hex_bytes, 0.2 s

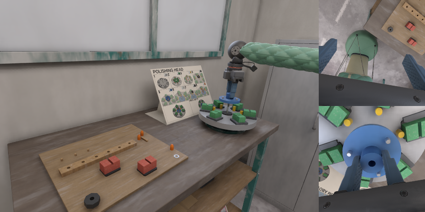R 361 232 866, 0 100 0, 7 0 -100, 33. L -283 -130 251, 0 100 0, 46 0 89, 110. Camera 401, 1 33 94, 100 -4 0

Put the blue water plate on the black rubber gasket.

8027FE81A7FE80280FCC08007FC8008008007FE000
